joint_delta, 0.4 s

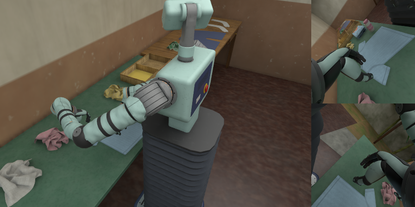R joints 38 12 -65 105 64 -80 20, 263 125 179, 0 0 -100, 7 100 0, 40, tips 13 13 104, 18 65 105, 3 65 105. L joints 43 40 -41 72 117 -88 -46, 479 182 175, -1 0 -100, 7 100 0, 40, tips 13 -13 104, 18 -65 105, 3 -65 105. Torso joints 394. Base. Camera -294 816 1016, 37 -71 -60, -88 -47 2

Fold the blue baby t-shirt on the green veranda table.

R551523462517498534541501t500500500i500500500m500500500 L500511508526497497516501t500500500i500500500m500500500 T456 B500500500
